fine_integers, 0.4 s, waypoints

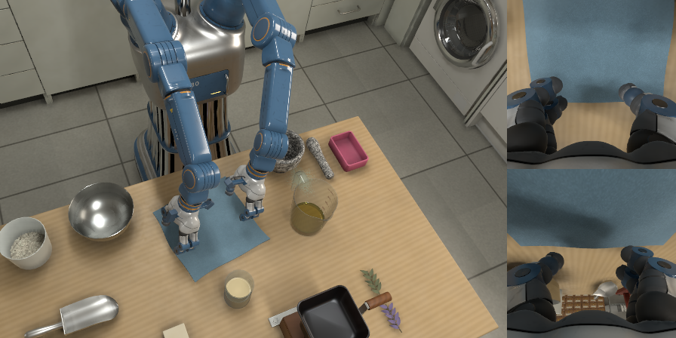R 686 -268 53, 13 -38 -91, 98 17 7, 70, tips 0 -47 116, 15 46 118, -15 46 118. L 661 -71 58, 14 -39 -91, -98 -18 -7, 69, tips 0 47 116, 15 -45 118, -15 -45 118. Camera 1215 -388 1238, -46 28 -84, 40 91 9
68568,-26770,5303,17939,21044,-2993,7001,0,-4710,11619,1527,4552,11751,-1528,4551,11751,66054,-7150,5759,21963,-18663,5307,6895,0,4650,11620,1523,-4505,11752,-1518,-4505,11752

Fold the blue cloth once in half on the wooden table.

68604,-26639,2955,18139,20640,-2976,7078,0,-4737,11619,1527,4618,11751,-1528,4618,11751,66176,-7089,2919,21723,-18992,5511,6895,0,4726,11532,1523,-4514,11762,-1517,-4514,11762
